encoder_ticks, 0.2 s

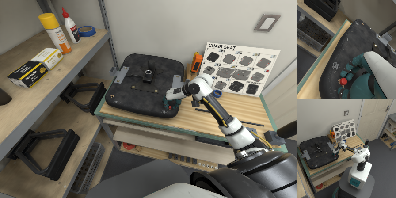R joints 3 42 117 68 -81 -34, 410 -286 109, 2 1 -100, 56 83 2, 22, tips 15 27 124, 24 64 125, 6 64 126, -10 40 63, -21 39 58. Torso joints 381. Base. Head -20 50. Camera 72 -31 677, 59 -22 -78, -34 -94 0
2087,2530,3385,2820,1130,1658,22,15,27,124,24,64,125,6,64,126,-10,40,63,-21,39,58,381,0,0,2048,1821,2617

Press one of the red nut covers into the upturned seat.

2086,2534,3388,2823,1131,1662,23,15,26,124,24,64,125,6,65,125,-10,40,65,-21,39,59,381,0,0,2048,1822,2617
